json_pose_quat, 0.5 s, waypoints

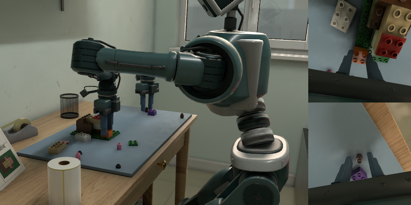R 434 -362 32, 0 0 -100, -42 -91 0, 36. L 428 56 45, 0 0 -100, -2 -100 0, 31. Base. Camera -134 1160 449, 32 -92 -23, -94 -34 4
{"right": {"position": [0.434, -0.362, 0.032], "rotation": [0.001, -0.977, 0.215, 0.002], "gripper": 0.036}, "left": {"position": [0.428, 0.056, 0.045], "rotation": [0.002, -1.000, 0.010, -0.001], "gripper": 0.031}, "base": [0.000, 0.000, 0.000]}

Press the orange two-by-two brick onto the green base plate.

{"left": {"position": [0.428, 0.056, 0.041], "gripper": 0.000}, "base": [0.001, 0.000, 0.000]}
